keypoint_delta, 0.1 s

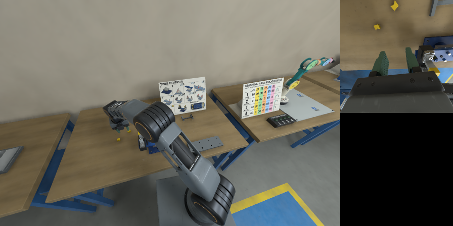R -296 587 428, -5 100 8, 93 1 36, 43. Base. Head -10 46. Camera 763, 0 72 69, 100 0 0

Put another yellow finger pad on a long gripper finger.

R464537506495499507492499513 B500500500 E501500
